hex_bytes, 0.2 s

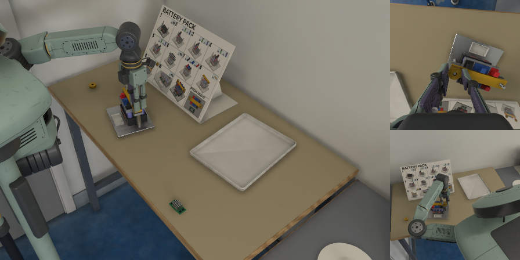R -195 810 1049, 0 100 0, -67 0 74, 28. Base. Camera 925, 0 67 75, 100 0 0

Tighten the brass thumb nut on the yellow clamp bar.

7FC8038027FC802D91FF9800800800
